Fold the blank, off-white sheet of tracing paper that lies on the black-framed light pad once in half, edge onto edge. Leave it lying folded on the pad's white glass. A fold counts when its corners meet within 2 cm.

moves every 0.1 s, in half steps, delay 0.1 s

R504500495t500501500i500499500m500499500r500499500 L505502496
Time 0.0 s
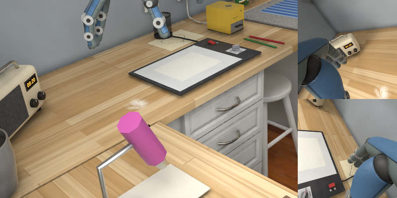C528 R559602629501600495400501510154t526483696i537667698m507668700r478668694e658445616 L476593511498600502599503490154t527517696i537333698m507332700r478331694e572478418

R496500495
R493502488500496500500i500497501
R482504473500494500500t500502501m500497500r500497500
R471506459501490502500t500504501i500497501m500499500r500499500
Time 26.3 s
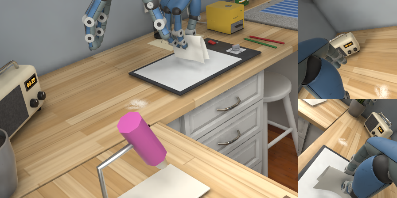C528 R515626585501600497423499436000t528566695i537590698m508593698r478591694e622498652 L476593511498600502599502490154t527517696i537333698m507332700r478331694e572477418

Ri500497499m500499500
Rr500499500
Rm500499500
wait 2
R505500496503500498500
R504498495505500494500
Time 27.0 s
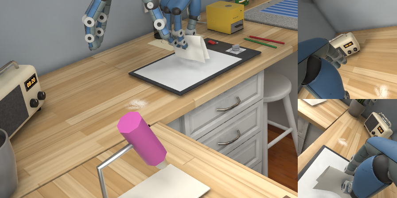C528 R515626585501600497423499436000t528566695i537590698m508591698r478589694e622498652 L476593511498600502599502490154t527517696i537333698m507332700r478331694e572477418

R504498495510500490500
R502498493513500487500
R504498495515500486500
R501498494513500485500
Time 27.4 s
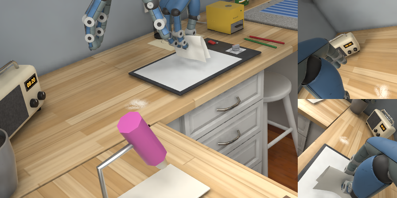C528 R515626585507600502424506436000t528566695i537590698m508591698r478589694e618495648 L476593511498600502599502490154t527517696i537333698m507332700r478331694e572477418

R500498497515500483500
R500500497515500483500
R501500494518500484500
R500500493518500484500
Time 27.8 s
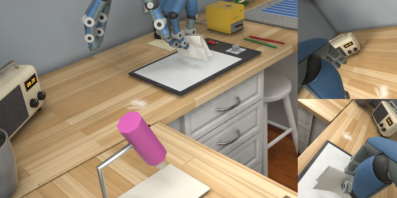C528 R516626585515598508425517436000t528566695i537590698m508591698r478589694e614493644 L476593511498600502599502490154t527517696i537333698m507332700r478331694e572477418

R498500491519500483500
R498502494520500480500
R498506494520500480500
R498508494520500480500
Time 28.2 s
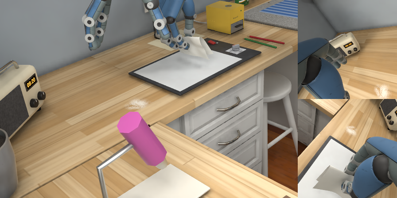C528 R516626585525595517427530439000t528566695i537590698m508591698r478589694e606490635 L476593510498600502599503490154t527517696i537333698m507332700r478331694e572477418

R499510496518500481500
R499508496517500482500
R498510494515500486500
R498512494513500487500
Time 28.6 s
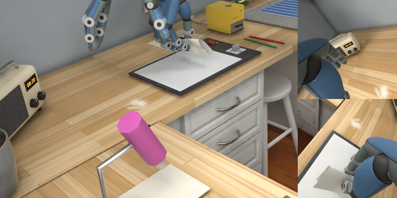C528 R515627585536590526431544442000t528566695i537590698m508591698r478589694e598489626 L476593510498600502599502490154t526517696i537333698m507332700r478331694e572477418

R494516492513500490500
R493520490510500493500
R493522490508500494500
R490522490
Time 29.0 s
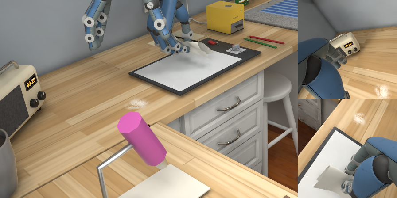C528 R515629584542585531435552445000t528566695i537590698m508591698r478589694e592491619 L476593510498600502599503490154t527517696i537333698m507332700r478331694e572477418

R491522492
R490522490
R490520490499500506500
R490520487496500508500
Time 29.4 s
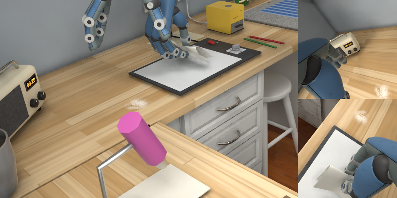C528 R513633583544584533436555446000t528566695i537590698m508591698r478589694e588493616 L476593510498600502599503490154t527517696i537333698m507332700r478331694e572477418

R492520489494498509500
R492518489493498510500
R493516490491500512500e473566511
R493512490491500512500
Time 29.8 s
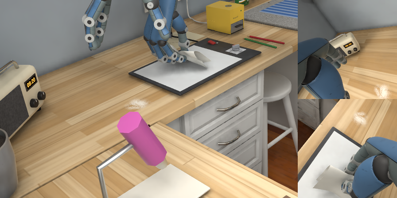C528 R511636581541586531434551444000t528566695i537590698m508591698r478589694e588495616 L476593510498600502599502490154t527517696i537333698m507332700r478331694e572477418

R494512492490502513500
R495510494488500514500
R495510494487500515500
R496510495487500515500
